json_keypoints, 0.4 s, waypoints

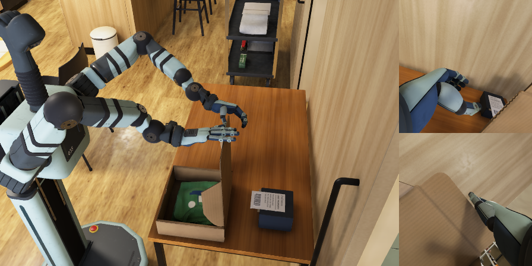R 625 -14 1111, 68 3 -73, 73 4 68, 25, tips 47 87 63, 22 121 82, 4 129 86, -14 119 85. L 657 188 1042, 45 -78 -43, -86 -51 1, 50, tips 13 -8 104, 17 -70 105, 4 -71 105, -11 -71 102. Base. Camera 753 -818 1869, -17 74 -65, 98 19 -4
{"right": {"points": [543.3, -17.7, 1198.7, 608.1, -15.0, 1095.3, 641.4, -13.1, 1126.1], "thumb": [47.3, 86.8, 63.1], "index": [22.2, 120.5, 81.5], "middle": [4.0, 129.0, 85.8], "ring": [-14.5, 119.0, 85.4]}, "left": {"points": [602.5, 281.9, 1093.7, 627.0, 170.7, 1042.3, 687.1, 206.2, 1041.5], "thumb": [12.7, -8.1, 104.4], "index": [17.5, -70.4, 105.1], "middle": [3.6, -70.6, 105.0], "ring": [-10.5, -70.7, 101.9]}, "base": [0.0, 0.0, 0.000]}

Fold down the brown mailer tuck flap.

{"right": {"points": [540.1, -39.2, 1189.2, 603.8, -27.0, 1085.8, 636.3, -21.0, 1116.2], "thumb": [47.8, 86.4, 62.4], "index": [22.2, 120.7, 81.4], "middle": [4.1, 128.9, 85.9], "ring": [-14.6, 122.6, 80.8]}, "left": {"points": [602.2, 281.5, 1094.1, 627.0, 170.5, 1042.5, 686.4, 205.6, 1041.8], "thumb": [12.3, -8.3, 104.0], "index": [17.4, -70.4, 104.7], "middle": [3.6, -70.7, 104.9], "ring": [-10.6, -70.8, 101.9]}, "base": [0.8, -0.4, 0.000]}
